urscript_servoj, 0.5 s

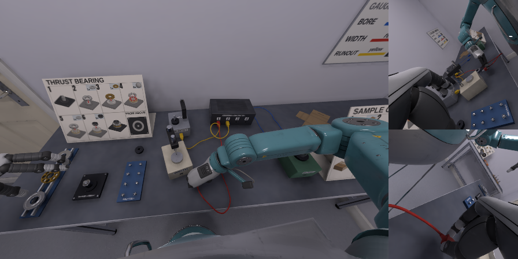R joints 71 46 -96 131 -118 43 162, 299 -47 51, 16 8 -98, -20 98 5, 2, tips 15 35 124, 16 60 125, 7 44 64. L joints -2 47 41 122 112 -98 -45, 311 338 219, 12 -32 -94, -32 89 -34, 96, tips 15 12 123, 21 -106 124, 4 -106 125. Torso joints 336. Base. Camera 136 -12 539, 65 -10 -75, -16 -99 0
servoj([1.2352, 0.7960, -1.6721, 2.2815, -2.0538, 0.7547, 2.8355]) # right
rq_move(251) # right
set_thumb([0.015, 0.035, 0.124]) # right
set_index([0.016, 0.060, 0.125]) # right
set_middle([0.007, 0.044, 0.064]) # right
servoj([-0.0406, 0.8227, 0.7160, 2.1243, 1.9547, -1.7180, -0.7894]) # left
rq_move(0) # left
set_thumb([0.015, 0.012, 0.123]) # left
set_index([0.021, -0.106, 0.124]) # left
set_middle([0.004, -0.106, 0.125]) # left
set_torso([0.336])
set_base([0.000, 0.000, 0.0000])

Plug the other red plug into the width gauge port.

servoj([1.1352, 0.6330, -1.5813, 2.1885, -2.1220, 0.8440, 2.8790]) # right
rq_move(255) # right
set_thumb([0.020, 0.064, 0.111]) # right
set_index([0.022, 0.032, 0.112]) # right
set_middle([0.007, 0.045, 0.063]) # right
servoj([-0.0410, 0.8216, 0.7158, 2.1244, 1.9547, -1.7177, -0.7895]) # left
